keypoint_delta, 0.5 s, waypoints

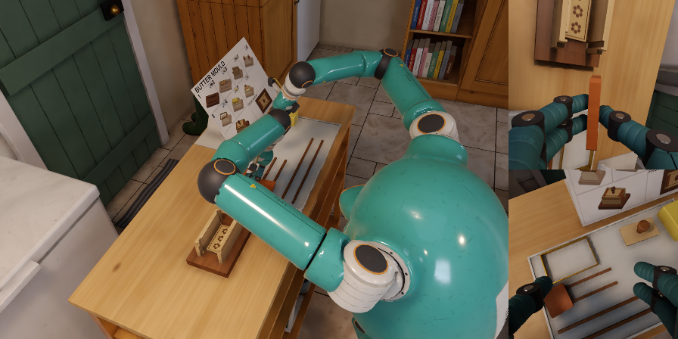R 3 799 1065, -36 87 34, 69 1 72, 81, tips 0 -50 146, 12 48 146, -12 48 147. L -98 853 867, -47 88 8, -84 -47 26, 3, tips 0 11 145, 12 -10 147, -12 -9 147. Base. Camera 1855, -5 69 72, 100 7 0

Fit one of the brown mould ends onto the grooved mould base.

R501501501496498499503497506t500500500i500500500m500500500 L459491494545524452540513474t500473484i500522489m500522489 B500500500
